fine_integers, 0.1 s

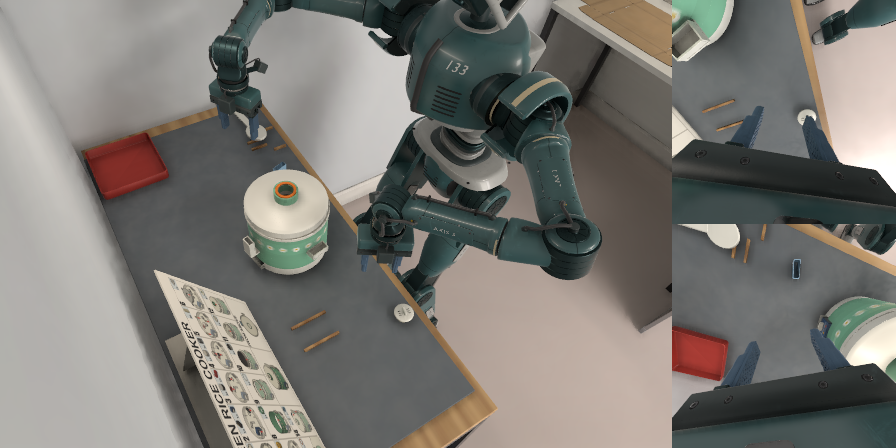R 504 -219 227, 1 0 -100, -54 84 0, 71. L 390 236 145, -1 0 -100, -84 54 1, 55. Base. Camera 806 659 1046, -35 -50 -79, -86 52 5
50356,-21894,22738,-8816,30067,1,7143,38959,23619,14518,15034,-27510,-55,5536,0,0,0

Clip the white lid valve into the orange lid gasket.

50317,-21878,22767,-8816,30062,-31,7143,36730,28439,10996,17674,-25913,-42,5536,-1,1,-3
